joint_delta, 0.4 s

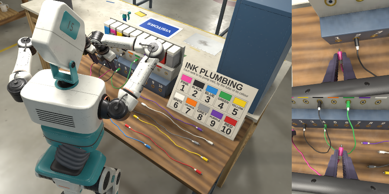R joints 126 22 -98 109 -79 89 -65, 438 -71 191, 37 -11 -92, -49 -87 -10, 13. L joints 100 28 -100 76 -90 67 -154, 635 126 65, 34 -15 -93, -40 -92 0, 13. Torso joints 329. Base. Camera -668 -510 1071, 71 15 -69, 24 -97 3

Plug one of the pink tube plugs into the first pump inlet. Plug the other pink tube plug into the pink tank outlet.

R498492500492499498501488 L487468505442507496466487 B500500500
